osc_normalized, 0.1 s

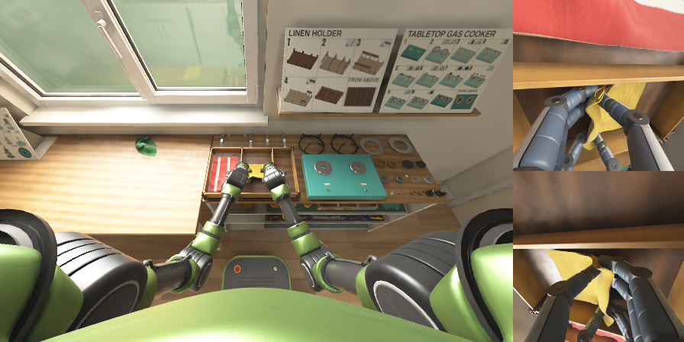R 576 -50 821, 28 13 -95, -96 4 -28, 0, tips 0 -4 146, 12 8 147, -12 8 148. L 577 49 821, 27 -15 -95, 96 0 28, 0, tips 0 3 146, 12 -9 147, -12 -10 147. Base. Head 0 58. Camera 102 0 1645, 53 0 -85, 0 -100 0

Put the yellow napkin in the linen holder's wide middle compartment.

[0.000, 0.000, 0.000, 0.000, 0.000, 0.000, 1.00, 0.000, 0.000, 0.000, 0.000, 0.000, 0.000, 0.000, 0.000, 0.000, -0.007, 0.005, 0.003, 0.000, 0.000, 0.000, 1.00, 0.000, 0.000, 0.000, 0.000, 0.000, 0.000, 0.000, 0.000, 0.000, 0.000, 0.000, 0.000, 0.000, 0.000]
